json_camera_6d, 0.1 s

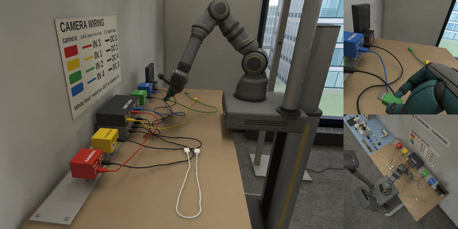R -22 -79 1161, -51 64 58, 47 -36 81, 4, tips 14 28 104, 13 52 105, 5 38 52. Base. Camera 495, 1 -91 -41
{"arm": {"position": [-0.022, -0.079, 1.161], "rotation": [-0.720, -0.684, 0.117, 0.471, -0.358, 0.806], "gripper": 0.004, "thumb": [0.014, 0.028, 0.104], "index": [0.013, 0.052, 0.105], "middle": [0.005, 0.038, 0.052]}, "base": [0.000, 0.000, 0.000]}

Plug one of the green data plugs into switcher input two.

{"arm": {"position": [-0.029, -0.062, 1.115], "rotation": [-0.747, -0.660, 0.078, 0.416, -0.373, 0.829], "gripper": 0.000, "thumb": [0.014, 0.039, 0.101], "index": [0.015, 0.041, 0.101], "middle": [0.005, 0.038, 0.052]}, "base": [0.000, 0.000, 0.000]}
